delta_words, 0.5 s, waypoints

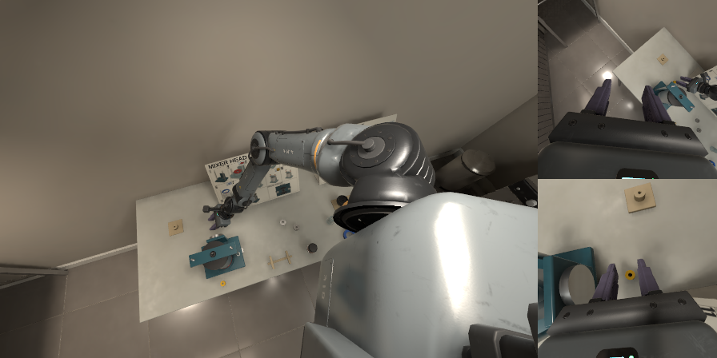R -267 982 246, -60 78 -18, -27 1 96, 36. L -346 541 -185, -49 81 33, 56 1 83, 55. Camera 1049, 0 90 44, 100 0 0

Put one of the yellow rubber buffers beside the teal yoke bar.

R left 1 down 48 near 1 tipaway 1 ccw 1 L right 0
